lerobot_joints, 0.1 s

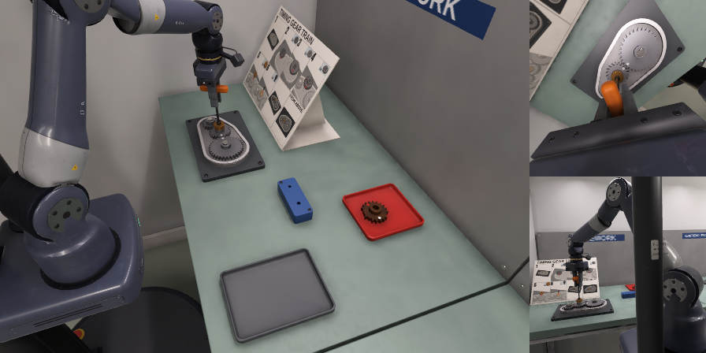R joints -40 37 73 0 70 70, 447 321 141, 0 0 -100, -51 -86 0, 17. Torso joints 491. Base. Camera 309 -532 664, 22 68 -69, 95 -33 -2
{"j1.pos": -39.6, "j2.pos": 36.9, "j3.pos": 72.6, "j4.pos": 0.1, "j5.pos": 70.5, "j6.pos": 70.2, "grip.pos": 16, "t1.pos": 491.1, "forward.pos": 0.0, "left.pos": 0.0, "turn_left.pos": 0.0}

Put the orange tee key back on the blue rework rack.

{"j1.pos": -39.5, "j2.pos": 37.0, "j3.pos": 72.2, "j4.pos": 0.2, "j5.pos": 71.3, "j6.pos": 69.8, "grip.pos": 0, "t1.pos": 491.2, "forward.pos": 0.1, "left.pos": 0.2, "turn_left.pos": 0.0}
